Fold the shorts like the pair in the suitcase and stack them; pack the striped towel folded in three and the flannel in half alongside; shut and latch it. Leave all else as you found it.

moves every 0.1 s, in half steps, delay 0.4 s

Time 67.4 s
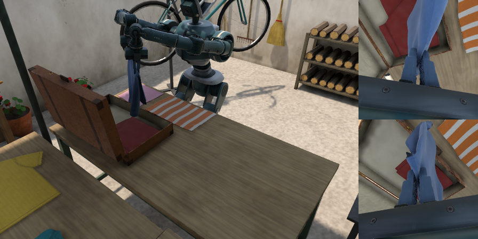C535 R431668643490599497596510527006e413628715 L444668597491600497596509527007e520636606

hold
hold
hold
hold
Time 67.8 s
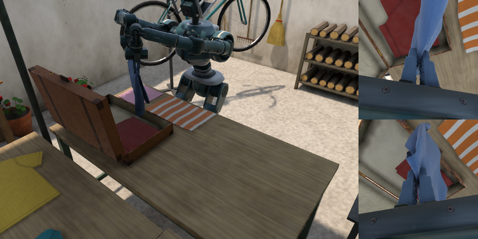C535 R431668643490599497596510527006e413628715 L444668597491600497596509527007e520636606

hold
hold
hold
hold
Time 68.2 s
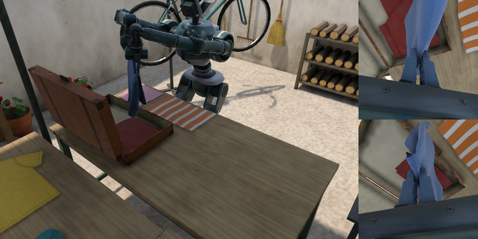C535 R431668643490599497596510527006e413628715 L444668597491600497596509527007e520636606

hold
hold
hold
hold
